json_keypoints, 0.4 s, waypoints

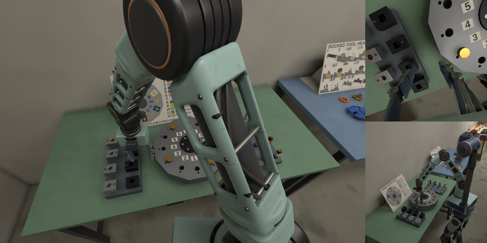R 334 316 110, 0 0 -100, 10 -100 0, 66. Base. Camera -2 138 724, 65 2 -76, 3 -100 0
{"arm": {"points": [334.3, 316.8, 230.1, 330.4, 359.3, 110.0, 338.6, 273.7, 110.3]}, "base": [0.0, 0.0, 0.000]}

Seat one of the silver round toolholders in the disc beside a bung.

{"arm": {"points": [308.6, 462.0, 195.6, 298.9, 503.8, 75.6, 319.4, 420.2, 75.7]}, "base": [-0.2, 0.0, 0.000]}
